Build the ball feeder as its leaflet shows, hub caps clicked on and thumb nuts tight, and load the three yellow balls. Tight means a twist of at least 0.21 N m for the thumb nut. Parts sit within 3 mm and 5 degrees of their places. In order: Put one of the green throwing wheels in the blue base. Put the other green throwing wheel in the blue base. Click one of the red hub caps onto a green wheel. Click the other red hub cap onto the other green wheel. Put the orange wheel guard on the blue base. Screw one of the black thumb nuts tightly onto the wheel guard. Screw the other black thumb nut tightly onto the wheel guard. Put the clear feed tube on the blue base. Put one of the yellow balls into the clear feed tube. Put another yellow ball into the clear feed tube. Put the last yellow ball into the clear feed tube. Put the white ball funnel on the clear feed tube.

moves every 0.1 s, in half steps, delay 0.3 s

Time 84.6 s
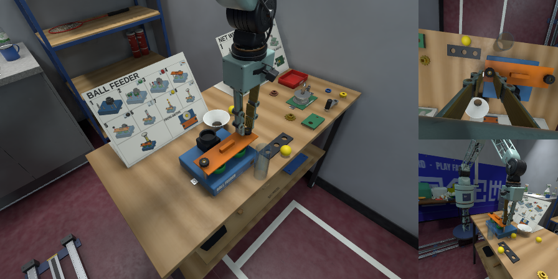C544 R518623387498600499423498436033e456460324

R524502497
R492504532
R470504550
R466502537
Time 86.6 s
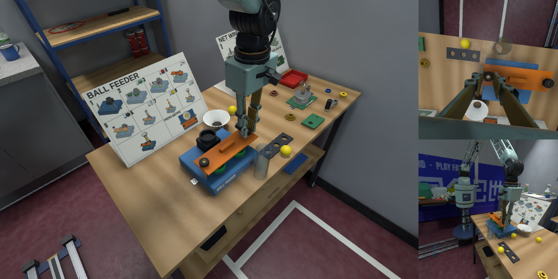C544 R520623384498600500423498436029e459460322

R501500501500560500500
R500498500501558499500
R501498499500536497500
R501498499500514500500
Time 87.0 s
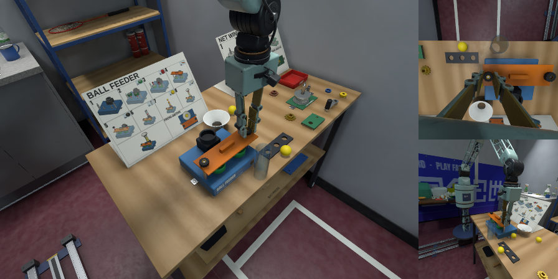C544 R520623384497600500411498455029e459460322

hold
hold
R501498501500534500500
R501498501500562500500
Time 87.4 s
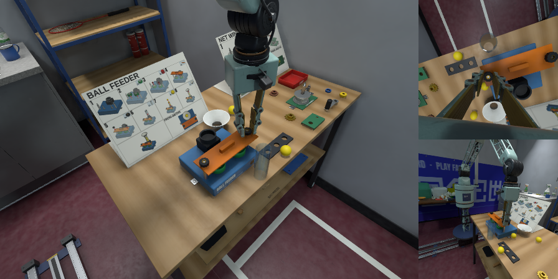C544 R520623384498600501403499475028e458460322

R501498501500548500500
R500498500500520500500
hold
hold
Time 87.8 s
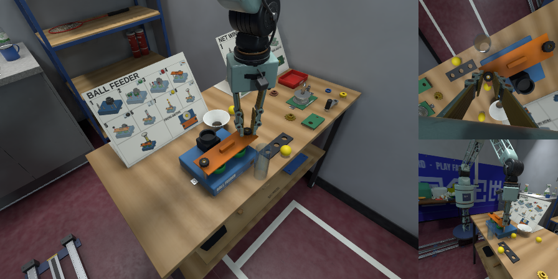C544 R520623384498600501400498501029e459460322

hold
hold
R501496499
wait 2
R501496499500536500500
R501496499500564500500
R500496500500548500500
